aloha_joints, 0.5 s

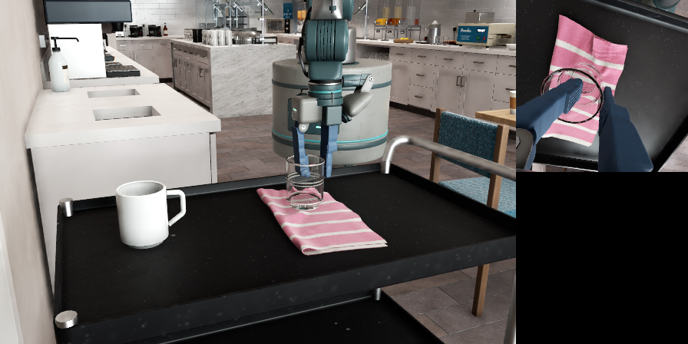R joints -16 47 112 1 21 -27, 507 138 923, -1 0 -100, -67 74 1, 32. Torso joints 335. Camera 1415 414 1215, -87 -40 -30, -42 91 -1
[-0.280, 0.821, 1.958, 0.012, 0.365, -0.463, 0.36, 0.335]

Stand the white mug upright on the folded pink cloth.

[-0.219, 0.719, 1.918, 0.007, 0.507, -0.657, 0.36, 0.335]
